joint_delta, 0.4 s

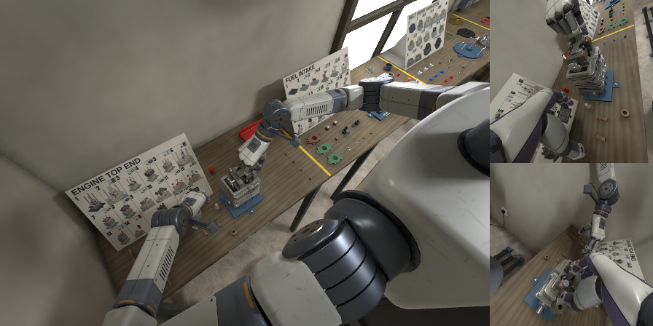R joints 54 21 -79 95 74 -57 -31, 427 72 225, 0 0 -100, -12 99 0, 13, tips 23 27 125, 21 66 125, 6 44 63, -10 42 57, -21 41 51. L joints 19 72 -55 109 72 -29 -19, 417 297 169, 0 0 -100, -67 74 0, 81, tips 15 2 124, 24 -95 125, 6 -95 125, -10 -40 66, -22 -39 59. Torso joints 939. Base. Camera 88 344 950, 44 -31 -84, -58 -82 0

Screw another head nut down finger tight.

R500500500500500500500487t501522495i500488496m500500500r500500500l500500501 L500500500500501500499501t500500500m500500500r500500499l501501500 B500500500
